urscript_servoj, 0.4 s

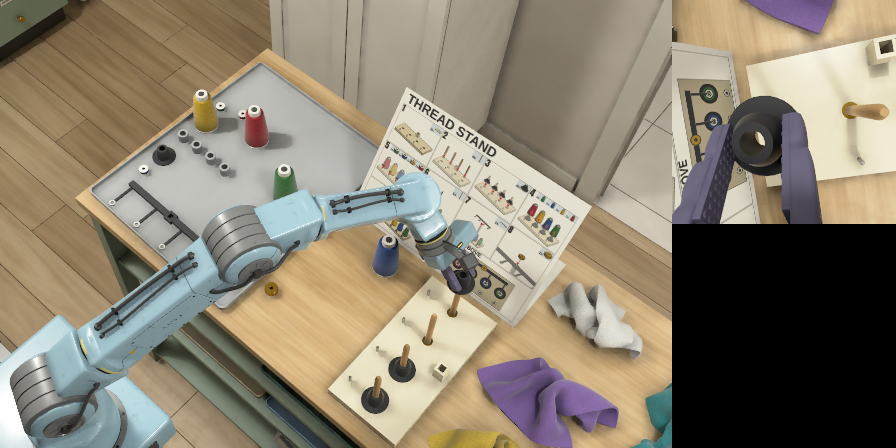R joints 22 53 2 60 -63 70 -110, 675 -359 163, 0 -62 -79, -100 0 0, 30. Torso joints 530. Base. Camera -21 -639 1464, 42 34 -84, 66 -75 2
servoj([0.3918, 0.9234, 0.0410, 1.0496, -1.1042, 1.2220, -1.9201])
rq_move(148)
set_torso([0.530])
set_base([0.000, 0.000, 0.0000])

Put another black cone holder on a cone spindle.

servoj([0.3913, 0.9455, 0.0375, 1.0644, -1.1057, 1.1872, -1.8808])
rq_move(254)
